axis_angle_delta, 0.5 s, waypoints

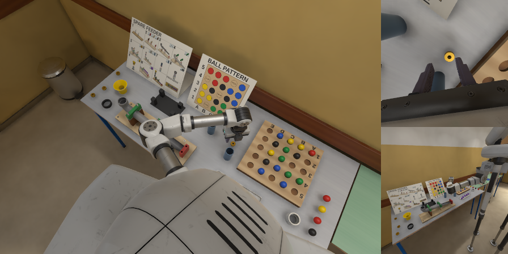R 647 -14 826, 0 1 -100, 52 -85 0, 44. Base. Camera 188 20 1770, 42 18 -89, 37 -93 -1

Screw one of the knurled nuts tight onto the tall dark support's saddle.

position: 0.3 -1.3 -0.6; rotation: 0.01 0.09 -1.00 1.2
base: 0.0 0.0 0.0
